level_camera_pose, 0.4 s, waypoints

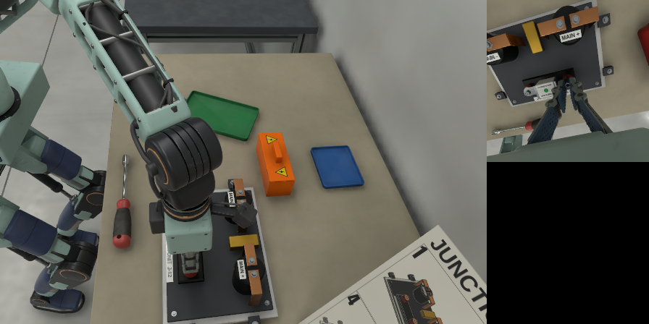R -36 603 273, 1 100 0, 17 0 -99, 9. Camera 674, 7 77 63, 100 -9 0
R491651318501600500517500401009

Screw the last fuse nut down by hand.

R491651318500600500436500423000
